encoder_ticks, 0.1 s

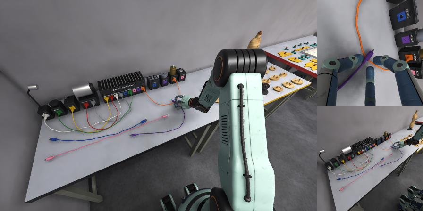R joints 27 41 111 -58 -43 81, 572 -167 35, 77 20 -60, 53 -72 44, 21, tips 0 -25 147, 13 8 147, -14 8 146. Torso joints 255. Base. Camera 47 181 681, 62 -24 -75, -36 -93 0
2361,2513,3309,1393,1561,2967,21,0,-25,147,13,8,147,-14,8,146,255,0,0,2048

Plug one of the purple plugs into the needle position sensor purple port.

2381,2544,3291,1357,1500,2982,21,0,-26,147,12,8,147,-14,8,146,255,0,0,2048
